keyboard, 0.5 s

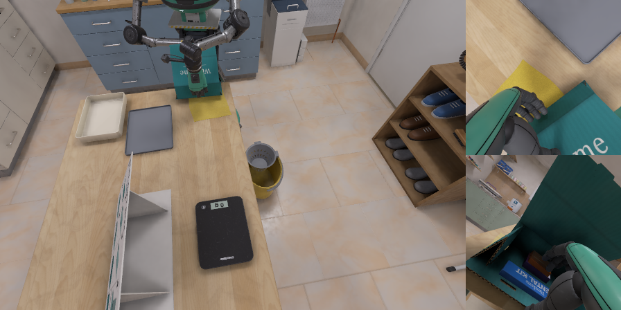R -192 743 943, 10 76 -64, 12 -65 -75, 73, tips 16 2 126, 21 98 125, 4 83 126, -12 98 122, -28 96 106. L -184 681 842, -5 68 73, -5 -73 68, 56, tips 15 -6 124, 21 -77 125, 4 -77 125, -13 -78 121, -28 -80 109. Base. Camera 1657, -2 83 55, 100 2 0

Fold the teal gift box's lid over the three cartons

R> a2 r10 w13 k18 l3 z3 thumb -1 -6 -1 middle 0 9 -1 L> d1 f12 s2 i3 x9 thumb 0 -10 0
